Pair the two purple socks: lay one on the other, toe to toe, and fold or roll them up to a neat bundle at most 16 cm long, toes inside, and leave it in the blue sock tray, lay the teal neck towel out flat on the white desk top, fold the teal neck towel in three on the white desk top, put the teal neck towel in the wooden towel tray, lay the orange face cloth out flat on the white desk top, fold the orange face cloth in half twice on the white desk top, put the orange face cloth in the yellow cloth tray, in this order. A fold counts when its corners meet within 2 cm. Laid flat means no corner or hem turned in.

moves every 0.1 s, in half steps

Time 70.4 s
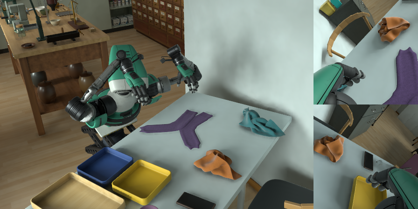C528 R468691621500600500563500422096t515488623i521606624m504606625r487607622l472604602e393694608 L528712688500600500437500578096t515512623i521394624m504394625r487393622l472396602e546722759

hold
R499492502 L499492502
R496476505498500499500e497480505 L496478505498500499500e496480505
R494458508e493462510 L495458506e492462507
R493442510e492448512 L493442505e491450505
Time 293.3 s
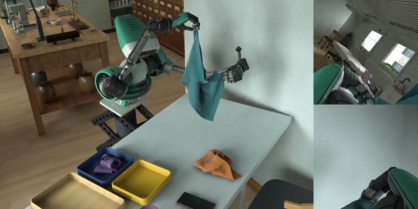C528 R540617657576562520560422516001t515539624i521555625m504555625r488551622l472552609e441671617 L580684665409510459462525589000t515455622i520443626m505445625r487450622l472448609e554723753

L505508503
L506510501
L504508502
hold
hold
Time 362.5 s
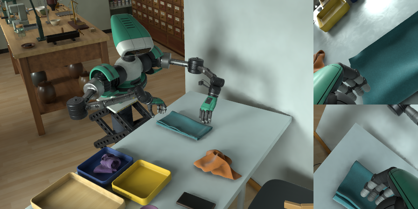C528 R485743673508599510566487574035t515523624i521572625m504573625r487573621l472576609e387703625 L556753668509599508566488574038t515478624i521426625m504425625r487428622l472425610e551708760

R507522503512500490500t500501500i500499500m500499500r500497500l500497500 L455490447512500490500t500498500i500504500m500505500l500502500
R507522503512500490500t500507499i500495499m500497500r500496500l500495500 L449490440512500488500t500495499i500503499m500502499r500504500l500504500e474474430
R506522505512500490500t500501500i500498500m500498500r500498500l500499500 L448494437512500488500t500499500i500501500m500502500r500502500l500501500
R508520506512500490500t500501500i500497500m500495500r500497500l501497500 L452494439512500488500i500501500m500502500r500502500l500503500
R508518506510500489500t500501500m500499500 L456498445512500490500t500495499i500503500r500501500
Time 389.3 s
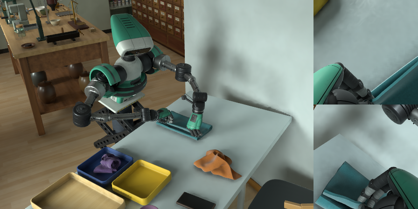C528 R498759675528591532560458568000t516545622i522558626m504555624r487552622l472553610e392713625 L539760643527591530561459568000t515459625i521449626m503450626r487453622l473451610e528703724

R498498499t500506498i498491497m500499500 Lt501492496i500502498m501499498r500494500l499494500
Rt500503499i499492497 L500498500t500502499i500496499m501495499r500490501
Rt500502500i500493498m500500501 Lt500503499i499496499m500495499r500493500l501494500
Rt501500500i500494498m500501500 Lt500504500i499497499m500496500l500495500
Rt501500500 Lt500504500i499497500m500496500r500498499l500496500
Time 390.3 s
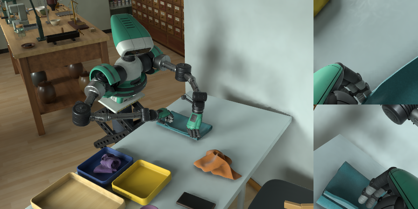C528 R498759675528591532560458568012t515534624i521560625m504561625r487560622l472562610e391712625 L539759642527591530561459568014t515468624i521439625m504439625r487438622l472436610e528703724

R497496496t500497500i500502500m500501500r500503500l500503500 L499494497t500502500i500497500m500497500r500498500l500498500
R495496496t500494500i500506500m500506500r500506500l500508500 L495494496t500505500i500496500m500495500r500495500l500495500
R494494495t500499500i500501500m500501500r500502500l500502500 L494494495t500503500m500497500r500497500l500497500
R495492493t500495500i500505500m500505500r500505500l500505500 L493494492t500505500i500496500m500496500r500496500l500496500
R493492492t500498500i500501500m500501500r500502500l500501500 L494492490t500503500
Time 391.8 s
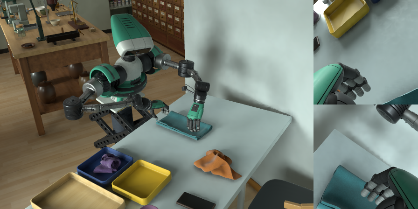C528 R490745671524595521571468563039t515520624i521574626m504574626r487575622l473576609e382703627 L536745637513598518556478580040t515480624i521426625m504426625r487425622l472423610e533699728

hold
L501500498
hold
hold
B497498500
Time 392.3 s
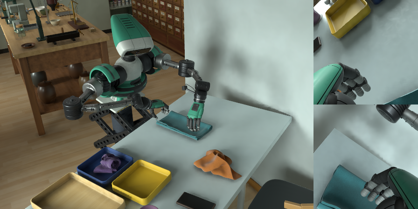C528 R490744671523595520571469563040t515520624i521574626m504574626r487575622l473576609e382703627 L536744637512598517556479580040t514480624i521425625m504425625r487425622l472423610e533699728

B490493500
B480486500
L493496501 B470479500
B462473499
B457470499
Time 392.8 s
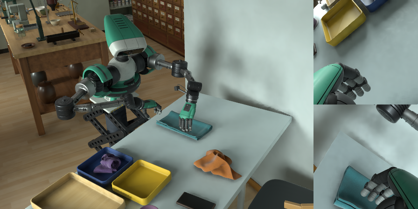C528 R480744672523595520572469563040t515520624i521574626m504574626r487575622l473576609e368703628 L526744638512598517556479580040t514480624i521425625m504425625r487425622l472423610e520699729

B456469500
B459471500
B465475500
R502500501 B474482499
B485489500
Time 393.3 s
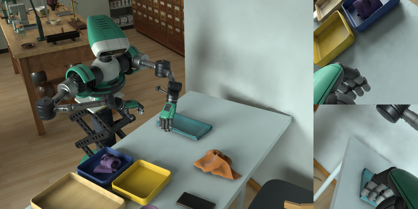C528 R453744674524595520571469563040t515520624i521574626m504574626r487575622l473576609e345703630 L499744640513598517556479580040t515480624i521425625m504425625r487425622l472423610e497699731

hold
hold
hold
hold
hold
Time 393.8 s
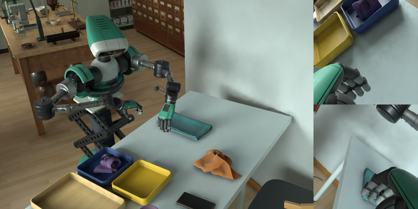C528 R452744674523595520572469563040t515520624i521574626m504574626r487575622l473576609e344703630 L499744640512598517556479580040t515480624i521425625m504425625r487425622l472423610e496699731

hold
hold
hold
hold
hold
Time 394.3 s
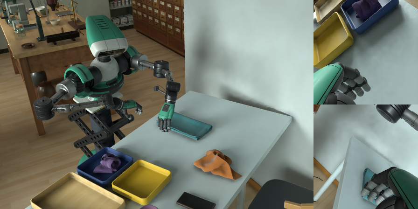C528 R452744674523595520572469563040t515520624i521574626m504574626r487575622l473576609e344703630 L498744640512598517556479580040t515480624i521425625m504425625r487425622l472423610e496699731

R522498510500510500500t500498500i500502500m500502500r500501500l500502500 L523498507500488500500t500502500i500499500m500499500r500499500l500498500
R544500519499520502500 L548498512500476500500t500503500i500497500m500497500r500497500l500497500
R558500523498526504500t500497500i500503500m500503500r500503500l500504500 L561498516500468500500t500504500l500497500
R558498523496526503500i500501500m500501500l500502500 L557500515500468500500
R556496523497526501500t500497500i500503500m500503500r500504500l500503500 L554500513500468500500t501503500i500498500m500498500r500498500l500498500
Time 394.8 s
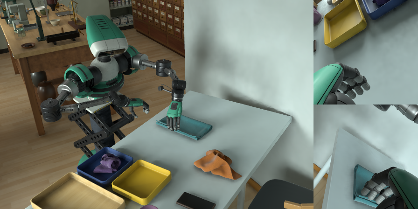C528 R463744679524596515582472550045t515517624i521577626m504577626r487578622l473580609e353705627 L510744643508598520538479590047t514484624i521423625m504423625r487422622l472420610e499699735

R553498524498526499500t500498500i500502500m500502500r500502500l500501500 L554500513500470500500i500497500m500498500r500497500l500497500
R552500521498528499500t500497500i500503500m500503500r500503500l500503500 L552500512500470500500t500502500m500497500
R549502522499528502500r500501500l500502500 L552502512500470500500t500502500i500498500r500498500l500498500
R548502521499530502500t500497500i500503500m500502500r500502500l500503500e566506497 L548502512498468499500t500502500i500498500m500498500r500498500l500498500
R546502520499530502500 L545504513498468499500t500502500m500498500r500498500
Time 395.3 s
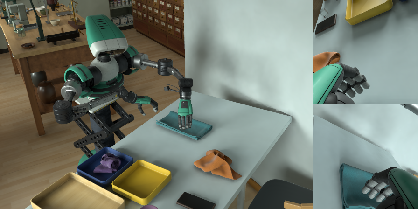C528 R476745684525596509592473529052t515513624i521581626m504580626r487581622l473584609e369707625 L522745646502598520512479597053t515487624i521419625m504419625r487419622l472416610e502699738

R542502518498528499500t500498500m500502500r500502500 L542502514500470500500t500502500
R540504519498528499500 L540504513500470500500
R536504517498530499500 L537502511500470500500
R536502517499530502500 L534502512500470500500
R534504517499530502500 L532502511500470500500
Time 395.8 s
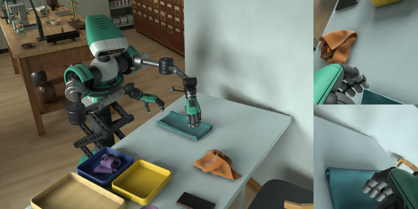C528 R485746688525597502597475505055t515512624i521582626m504582626r487582622l473584609e385711626 L532746649496598520487479597055t515488624i521419625m504418625r487418622l472416610e504699741

R532504518500530500500 L532502511501470498500e508492511
R527508518500530500500e564510520 L531506510501470498500
R528510516499530502500 L531508510500470500500
R528510516497530501500 L530508508498472499500
R527516518499530502500 L528514511498472499500
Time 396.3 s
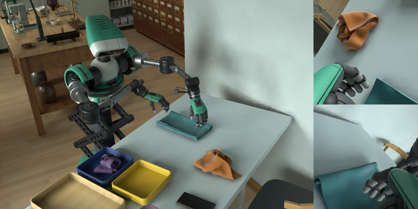C528 R493748691524597495595475480055t515512624i521582626m504582626r487582622l473584609e401714632 L539748651492598519463480590055t515488624i521419625m504418625r487418622l472416610e505698743

R526516515500530500500 L526516510500470500500
R526516515500532500500 L525518508500470500500
R524518514500532500500 L523520507501470498500
R522518515499532502500e554510540 L522520509499472497500
R520520514499532502500 L521520508498472499500
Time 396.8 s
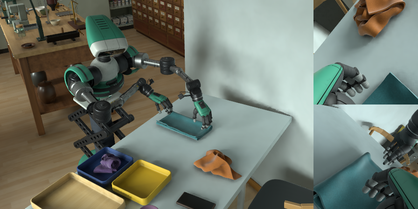C528 R499753695521597489586476455055t515512624i521582626m504582626r487582622l473584609e415718641 L545752653488598516441480578055t515488624i521419625m504418625r487418622l472416610e505699743

R517520515500532500500 L521522508500472500500
R515522514500532500500 L516522508500472500500
R514520511500530500500 L513522506500472500500
R509514509500520500500 L507512503500482500500
L504504502
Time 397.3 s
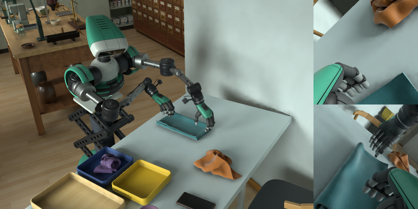C528 R502758697518597485574477436055t515512624i521582626m504582626r487582622l473584609e424722651 L549757655484598513426480564055t515488624i521419625m504418625r487418622l472416610e505701743

hold
hold
hold
R500506500499500502500 L497508501499500497500
R500514500501500503500 L496516500497500496500
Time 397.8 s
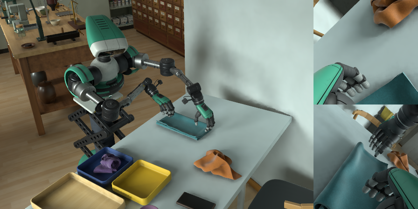C528 R502758697517597485574477436055t515512624i521582626m504582626r487582622l473584609e425722651 L548758655486598513426481564055t515488624i521419625m504418625r487418622l472416610e505701743

R500520500503500504500 L497522501497500496500
R501522498503500504500e498502499 L499520502497500496500e505502509
R499520497503500504500 L499520502497500496500
R499516497503500504500 L496518503497500496500
R497512501
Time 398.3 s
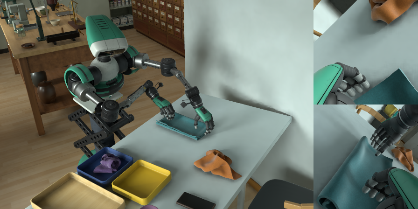C528 R502763697514598487574481436055t515512624i521582626m504582626r487582622l473584609e424723651 L548763655488599510425484565055t515488624i521419625m504418625r487418622l472416610e507703745

L499504502
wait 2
R500498500
L500502500
R500502500 L500504500
R501504498 L497504501
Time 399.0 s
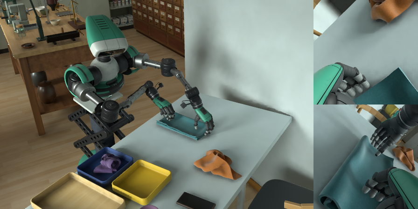C528 R502764697514598487574481436055t515512624i521582626m504582626r487582622l473584609e424724651 L548764655488599510425484565055t515488624i521419625m504418625r487418622l472416610e507703746

R501506498 L497504501
R501506498501502498500 L499504502
R500506500 L499506502
R500506500500500500500 L499506502
R500506500 L499506502
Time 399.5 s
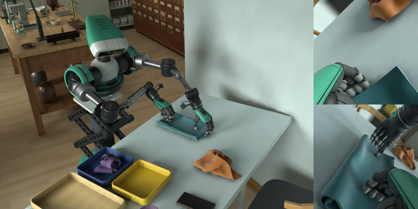C528 R502765697515598488574481435055t515512624i521582626m504582626r487582622l473584609e423724651 L548765655489599510425485565055t515488624i521419625m504418625r487418622l472416610e507704746

L500506500
L500506500
R501506498t501503500i500499500m500499500r500495500l500496500 L499506502t500497500i500501500r500504500l500504500
R502506496498500499500t501507499i500496499m500497499r500494500l500494500 L496506503502500501500t500492500i500503500m500502500r500506500l500506500
R504506495497500496500t501514499i500493499m500496499 L496506505503500504500t501486499i500507500m500503500
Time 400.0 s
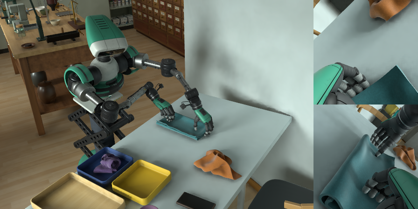C528 R502765697514598488574481436053t515513624i521581626m504581625r487579622l473581610e423724651 L547766655489599510425485565053t515486624i521419625m504418625r487421622l472419610e507704746

R505504494t502522497i500489499m500494499r500497500l500497500 L496506505505500504500t501480497i499511499m500506499
R504502495497500496500t501520496i500489499m500493499r500497500l500497500 L496506505505500504500t502480496i499513499m500507499r500503500l500503500
R504500495495500496500t501515497i500490499m500492499r500495500l500494500 L494504504505500504500t501484496i499511498m500507499r500505500l501505500
R504502497t500507499i500493499m500493500r500493500l500493500 L494502504t501488497i500508499m500507500r500507500l501506500
R504504497496500498500t500499501i500496500r500493500l500493500 L496502505503500504500t500495499i500504500r500507500l500506500
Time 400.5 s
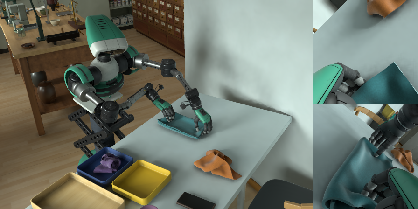C528 R503766695518597485574477436018t517537621i521568624m504572624r487572622l473573609e423724651 L546766656486598513426481564022t516467621i520433623m504428624r487428622l473426610e507704746

R504504495t499496502m500496500r500494499l500494500 L496502503503500504500t500497500r500505500l500505500
R506504496497500496500t499495502i500499500r500495499l500495500 L496502503503500504500t500501501m500502500r500504500l500504500
R506504496 L494504504503500504500t500500501i500502500m500502500r500503500l500504500
R504502495497500496500t500497501m500499501r500497500l500498500 L494504504503500504500t500501501r500503500
R504502495t500502499i500499500m500498500 L496504505t501495499i500504499m500503500
